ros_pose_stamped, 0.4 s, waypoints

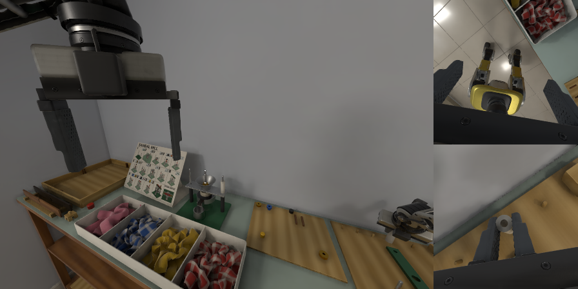R 341 -809 898, 28 -55 -79, -90 -45 -1, 18. L 340 31 1315, 0 0 -100, 0 -100 0, 110. Base. Camera 129 -27 1389, 91 -28 -30, -29 -96 0
right_pose: {position: {x: 0.3409, y: -0.8086, z: 0.8980}, orientation: {x: 0.803, y: -0.498, z: 0.279, w: 0.170}}
right_gripper: {position: 0.0175}
left_pose: {position: {x: 0.3403, y: 0.0315, z: 1.3151}, orientation: {x: -1.000, y: 0.000, z: 0.000, w: 0.000}}
left_gripper: {position: 0.1100}
base: {forward: 0.0000, left: 0.0000, turn_left: 0.000}

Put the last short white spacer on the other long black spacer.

right_pose: {position: {x: 0.3438, y: -0.7991, z: 0.9480}, orientation: {x: 0.805, y: -0.498, z: 0.274, w: 0.171}}
right_gripper: {position: 0.0000}
left_pose: {position: {x: 0.3409, y: 0.0310, z: 1.3159}, orientation: {x: -1.000, y: 0.000, z: 0.000, w: 0.000}}
base: {forward: -0.0006, left: -0.0001, turn_left: 0.000}
